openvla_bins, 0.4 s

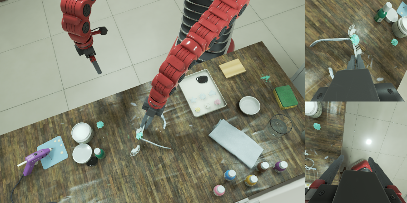R -241 -161 1066, 8 43 90, -43 -80 42, 80. L -34 100 1057, -33 69 65, -91 -41 -2, 7. Camera 1021, -7 -43 -90

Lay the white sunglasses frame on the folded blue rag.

128 128 128 128 128 128 255 157 116 95 127 127 122 14
